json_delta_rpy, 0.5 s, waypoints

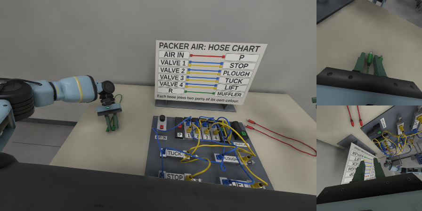R 464 -519 251, 26 70 -67, -94 34 0, 25. L 428 270 16, -70 -25 -67, -34 94 0, 25. Base. Head 5 50. Camera 175 7 522, 64 6 -76, 9 -100 0

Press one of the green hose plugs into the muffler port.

{"right": {"position": {"x": 0.3, "y": -0.1, "z": -0.1}}, "left": {"position": {"x": 0.1, "y": 0.0, "z": -0.3}, "grip": 0.00}, "base": {"forward": 0.0, "left": -0.1, "turn_left": 0.0}}
